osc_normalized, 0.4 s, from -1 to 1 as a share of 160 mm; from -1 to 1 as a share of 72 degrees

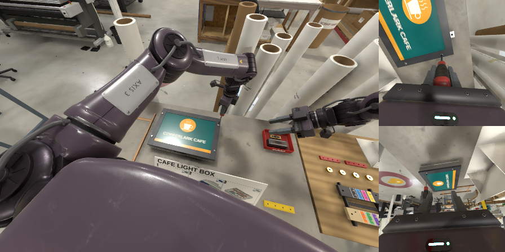R 517 -186 1174, -6 71 -71, -100 -8 1, 47. L 603 26 1088, 0 0 -100, 98 -18 0, 29. Base. Head 23 57. Camera 120 24 1624, 50 21 -84, 39 -92 0

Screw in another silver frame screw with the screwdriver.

[0.000, 0.000, 0.000, 0.000, 0.000, 0.000, 0.15, -0.002, -0.009, -0.001, -0.002, 0.000, -0.626, 0.99, 0.000, 0.000, 0.000, 0.000, 0.000]
